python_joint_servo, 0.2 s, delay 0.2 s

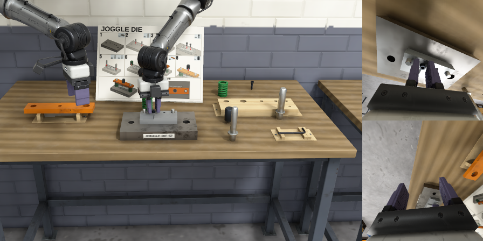R joints -44 34 -29 127 0 -73 123, 54 -225 175, -1 -1 -100, -98 -18 1, 70. L joints -40 4 -42 94 -26 -63 45, -17 21 72, -1 0 -100, 7 100 0, 18. Torso joints 712. Base. Camera 1181 -300 636, -85 30 -44, 32 95 2
right.servo_j([-0.776, 0.590, -0.507, 2.209, 0.008, -1.281, 2.149])
right.gripper.move(0.070)
left.servo_j([-0.705, 0.071, -0.736, 1.642, -0.458, -1.096, 0.784])
left.gripper.move(0.018)
torso.move(0.712)
base.move(0.000, 0.000, 0.000)

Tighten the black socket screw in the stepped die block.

left.servo_j([-0.708, 0.067, -0.733, 1.641, -0.472, -1.090, 0.802])
left.gripper.move(0.000)
